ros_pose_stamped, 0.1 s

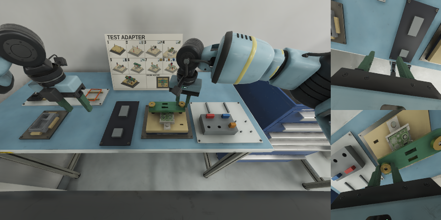R 524 -73 954, 0 0 -100, 25 97 0, 27. L 455 314 1002, 0 0 -100, 1 -100 0, 62. Base. Head 0 50. Camera 192 0 1304, 64 0 -77, 0 -100 0
right_pose: {position: {x: 0.5236, y: -0.0731, z: 0.9538}, orientation: {x: 0.129, y: 0.992, z: 0.001, w: 0.001}}
right_gripper: {position: 0.0270}
left_pose: {position: {x: 0.4549, y: 0.3141, z: 1.0024}, orientation: {x: -1.000, y: -0.004, z: 0.000, w: 0.002}}
left_gripper: {position: 0.0618}
base: {forward: 0.0000, left: 0.0000, turn_left: 0.000}
head: {pan: 0.000, tilt: 0.872}

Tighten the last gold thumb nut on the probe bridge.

right_pose: {position: {x: 0.5236, y: -0.0740, z: 0.9538}, orientation: {x: 0.361, y: 0.933, z: 0.001, w: 0.001}}
right_gripper: {position: 0.0000}
left_pose: {position: {x: 0.4550, y: 0.3141, z: 1.0024}, orientation: {x: -1.000, y: -0.004, z: 0.000, w: 0.002}}
base: {forward: -0.0001, left: -0.0002, turn_left: 0.000}
head: {pan: 0.001, tilt: 0.870}
